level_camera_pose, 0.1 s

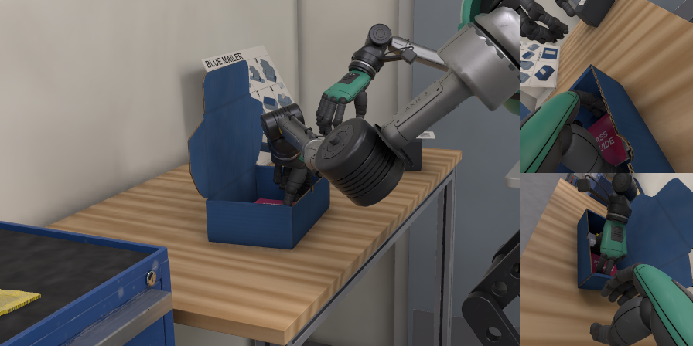R 171 353 1561, -4 100 -4, -75 -6 -66, 40, tips 15 20 125, 21 74 125, 4 74 125, -13 75 122, -27 77 109. L 51 462 1431, -16 98 8, -35 2 -94, 87, tips 15 4 124, 24 -98 125, 6 -98 125, -10 -40 65, -21 -39 59. Base. Camera 484, -1 26 96, 100 3 0
R543588640496600496425494434040t500500500i500500500m500500500r500500500l500500500 L513615608484598508465502406087t500500500i500500500m500500500r500500500l500500500 B500500500

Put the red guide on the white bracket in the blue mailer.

Rm500500499 L513615608484598508465502406088t500501501r500499500
